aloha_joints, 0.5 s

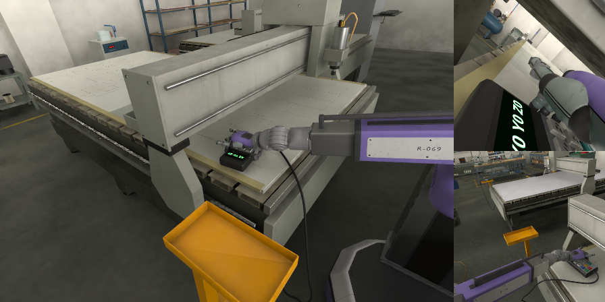R joints 74 79 94 -43 -22 48, 218 -734 11, 0 -46 -89, 0 -89 46, 0, tips 56 104 74, 20 74 122, 4 76 123, -13 76 119, -40 120 81. Torso joints 505. Camera 810 -229 548, -62 -56 -56, -64 77 -6
[1.294, 1.386, 0.094, -0.746, -0.376, 0.834, 0.00, 0.056, 0.104, 0.074, 0.020, 0.074, 0.122, 0.004, 0.076, 0.123, -0.013, 0.076, 0.119, -0.040, 0.120, 0.081, 0.505]

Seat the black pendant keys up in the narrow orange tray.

[1.335, 1.598, 0.083, -0.203, -0.889, 0.312, 0.00, 0.056, 0.104, 0.075, 0.021, 0.076, 0.123, 0.004, 0.076, 0.123, -0.012, 0.073, 0.119, -0.039, 0.121, 0.081, 0.505]
